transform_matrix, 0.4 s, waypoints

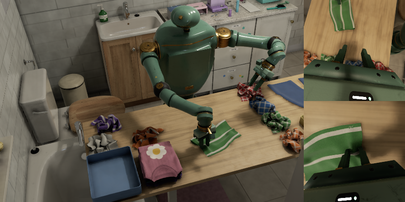R 662 -100 15, 5 1 -100, 27 -96 0, 28. L 496 249 200, 7 -57 -82, -100 0 -8, 45. Base. Camera 1736 -585 1243, -77 16 -62, 26 96 -7
right matrix: 0.961 0.272 0.048 0.662 0.272 -0.962 0.012 -0.100 0.049 0.001 -0.999 0.015; gripper: 0.028
left matrix: -0.050 -0.996 0.068 0.496 -0.820 0.002 -0.572 0.249 0.570 -0.085 -0.818 0.200; gripper: 0.045
base: 0.000 0.000 0.000

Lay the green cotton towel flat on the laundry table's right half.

right matrix: 0.961 0.273 0.049 0.660 0.273 -0.962 0.016 -0.096 0.051 -0.002 -0.999 0.013; gripper: 0.022
